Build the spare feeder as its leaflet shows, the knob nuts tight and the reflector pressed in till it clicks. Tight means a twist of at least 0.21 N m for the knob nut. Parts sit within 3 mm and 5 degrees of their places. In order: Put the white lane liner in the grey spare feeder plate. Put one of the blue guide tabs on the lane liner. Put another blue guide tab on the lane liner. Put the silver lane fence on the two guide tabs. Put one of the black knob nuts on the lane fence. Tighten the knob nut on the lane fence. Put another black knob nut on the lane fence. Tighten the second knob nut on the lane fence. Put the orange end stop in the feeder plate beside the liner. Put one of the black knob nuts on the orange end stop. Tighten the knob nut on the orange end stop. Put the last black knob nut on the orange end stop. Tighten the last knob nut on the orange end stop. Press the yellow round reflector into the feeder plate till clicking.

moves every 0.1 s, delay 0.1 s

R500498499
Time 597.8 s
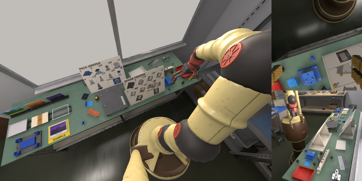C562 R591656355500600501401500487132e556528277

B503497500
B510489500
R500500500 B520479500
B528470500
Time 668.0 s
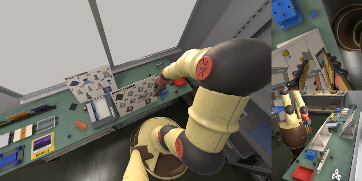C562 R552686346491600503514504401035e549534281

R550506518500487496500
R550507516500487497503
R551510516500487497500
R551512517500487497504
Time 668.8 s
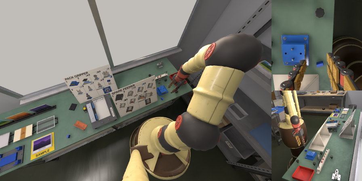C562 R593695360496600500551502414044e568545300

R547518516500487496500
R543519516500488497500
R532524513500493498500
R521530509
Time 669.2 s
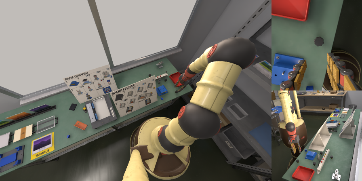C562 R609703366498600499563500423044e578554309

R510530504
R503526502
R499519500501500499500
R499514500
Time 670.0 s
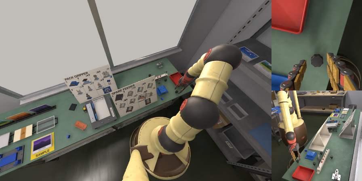C562 R612718368499600499564500423044e582563316

hold
hold
R498499499
hold
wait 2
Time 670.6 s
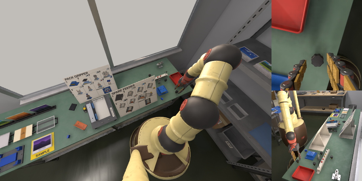C562 R612718368499600499564500423044e582563316

R500501498
R500505498
R500508498
R500509499
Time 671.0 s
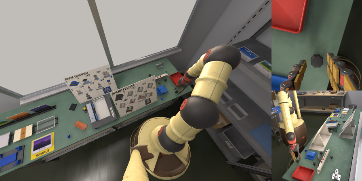C562 R612721368499600499564500423044e583565317

R500507499
R500505499
hold
hold
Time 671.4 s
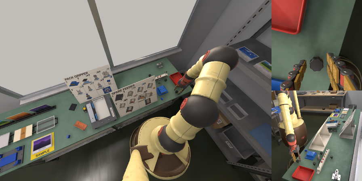C562 R612724368499600499564500423044e584567318

R499498499500499500473
R499498499
hold
hold
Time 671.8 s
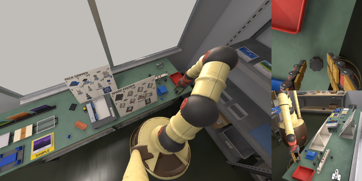C562 R612723368499600499565500424044e584567318

hold
hold
hold
hold
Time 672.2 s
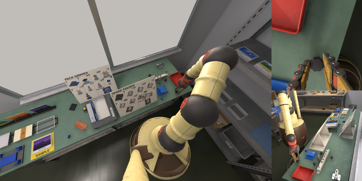C562 R612723368499600499564500424027e584567318

hold
hold
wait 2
R500492499
R500484498
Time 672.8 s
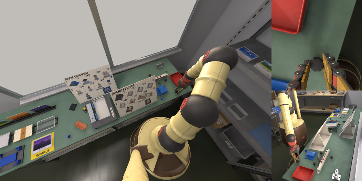C562 R612723368499600499564500424026e584566318

R500473499
R498466499
R493460499501496500500
R486457496501492499500
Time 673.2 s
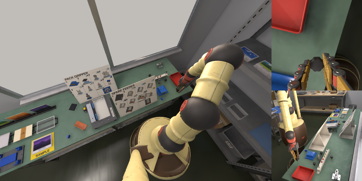C562 R612712368499600500565500424026e580558312

R473461491501490499500
R462468487500489500500
R456474484500488500500
R456476484501487500500
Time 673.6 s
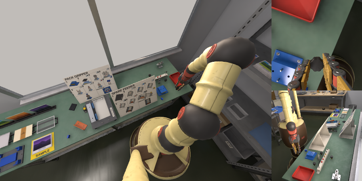C562 R598696364501600502577500436026e569546302

R456476482501487500500
R455476481501488500500
R454477481501488500500
R454480481501488500500
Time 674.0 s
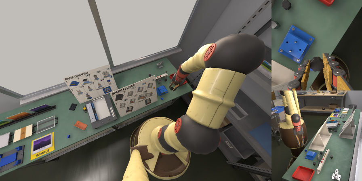C562 R582688357502600504586500449026e557538289

R454483481500487501500
R453486482500487501500
R453488482501488500500
R453491481501488500500
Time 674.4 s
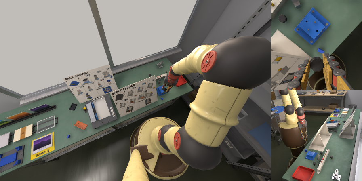C562 R562681350503600506594500466026e549533277

R453492480501487501500
R453494479501487501500
R453496479501488501500
R453498479500488501500
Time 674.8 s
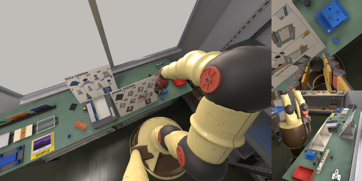C562 R543679342503600508599499483026e544530267

R453499480500488501500
R452499480501487501500
R451499479501487501500
R452498478501487501500
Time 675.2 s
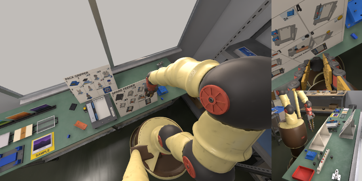C562 R523678334503599511600497501026e541530262

R452498478500488501500
R453497477500488501500
R452497477500488501500
R452497477500487501500
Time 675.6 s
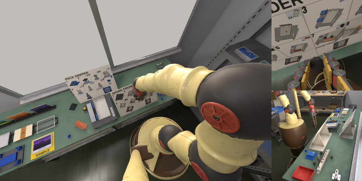C562 R503678325502599513598496518026e539530260

R453498478500487501500
R454498480501487501500
R454498480501488501500
R453496480500488501500
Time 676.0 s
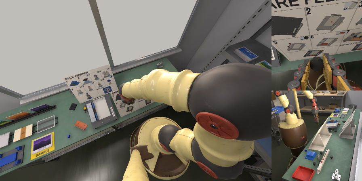C562 R483677317500599515593494536026e534530261

R452496482500488500500
R451497485500487500500
R450499487500487500500
R450501489501488501500
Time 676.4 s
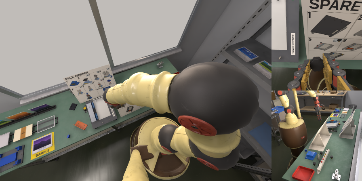C562 R463676310499599516585493552026e524532264

R449503492501488501500
R448505495501487501500
R449505500501487500500
R451504504501488500500
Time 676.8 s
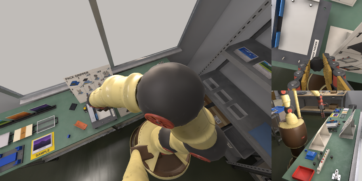C562 R439678308497598517573491568026e509536267

R451505507501488500500
R449507509501487501500
R447508509502487501500
R447507508502488501500
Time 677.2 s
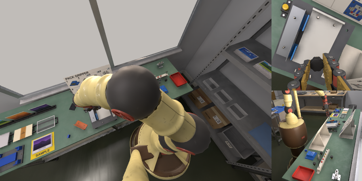C562 R420681311495598517561489578026e494543271

R448506508502489500500
R451507509501490501500
R461513508501494501500
R474519506
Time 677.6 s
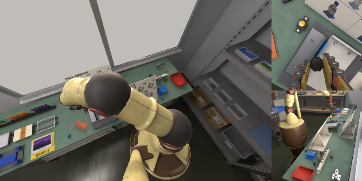C562 R399685315493598518549488586026e481552275

R487523505
R495523505
R500519504
R500513503
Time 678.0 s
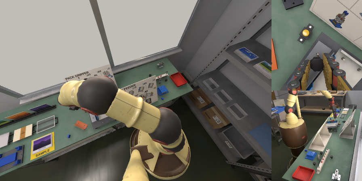C562 R394695317493598518548487587026e475559277

hold
R501501500
hold
hold
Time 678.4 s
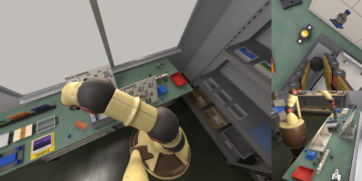C562 R394697318492598519548487587026e474560278

hold
hold
R503498499
hold
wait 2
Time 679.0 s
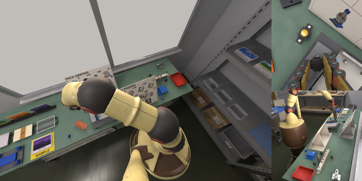C562 R394697318492598519548487587026e474560278

R500499500
R500500500
R500501500
hold
R501499500
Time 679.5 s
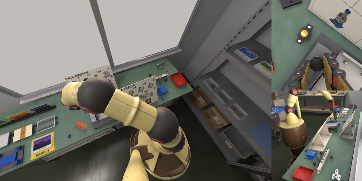C562 R394698318492598519548487587026e474561278

hold
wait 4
R501499499
R501500499
R501501499
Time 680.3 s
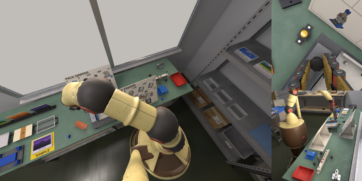C562 R394699318492598519548487587026e473561278

R501501500
hold
R501500500
hold
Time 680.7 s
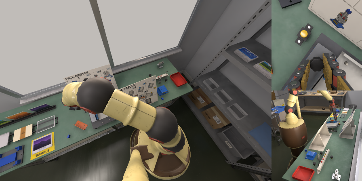C562 R394700318492598519548487587026e473562278

hold
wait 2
R501499499
hold
R501500499
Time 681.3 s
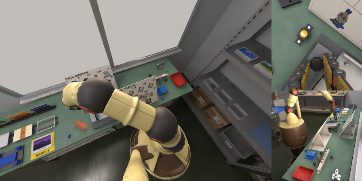C562 R394700318492598519548487587026e473562278

R501500500
R501500500
hold
hold
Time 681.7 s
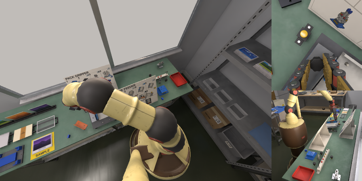C562 R393701319492598519548487587026e472562279

R501500500
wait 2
R501500499499513503500
R501500499498527506500
R501500499496539508500
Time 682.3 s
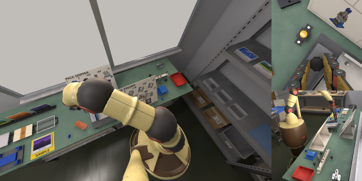C562 R393701319492598519564491576026e472563279

R501500499496547509500
R501500499496552510500
R501500499495552511500
R501500499495552510500
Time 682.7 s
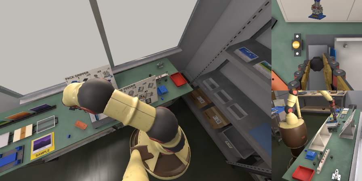C562 R393701319492598518597503525026e473563279

R501500499495552510500
R501499499496552510500
R500499499496552510500
R500500499495552510500
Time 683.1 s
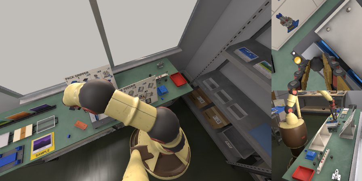C562 R393701319492598519586517452026e473564278

R500500499495553511500
R500500499496553511500
R499500499495552510500
R499500499495552511500
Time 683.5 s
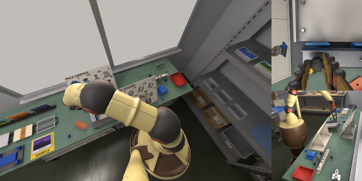C562 R393701319492598519526521406026e473565278

R499500499496552511500
R499500499496552511500
R499500499496552511500
R500500499496552511500
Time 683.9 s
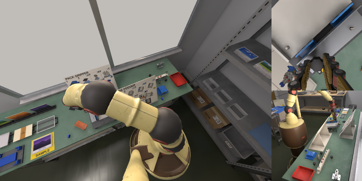C562 R393701319492598519452513413026e474565278

R500499499496552511500
R500499500496552510500
R500499500496552510500
R500499500496553510500
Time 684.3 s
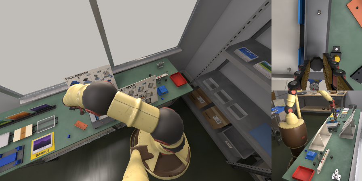C562 R393701318492598519402496478026e475566278

R500499499496553510500
R500499499496552510500
R500499499496552510500
R500499499496552510500
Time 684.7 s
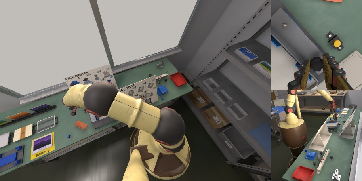C562 R393701318492598519411485543026e475567278

R500499499496551510500
R501499499496545509500
R501499499497536507500
R501499499498521504500
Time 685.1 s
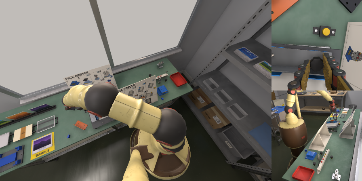C562 R393701318493598519461480590026e476567277

hold
R501499499500501501500
hold
hold
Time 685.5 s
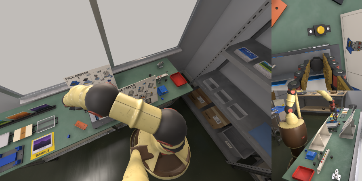C562 R393701318492598519472480594026e476567277

R501499499500500500514
R501499499500500500512
hold
hold
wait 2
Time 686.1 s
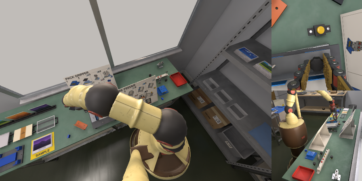C562 R393701318493598519472480594032e476568277

hold
hold
R502498499500498500500
R501498499501487498500
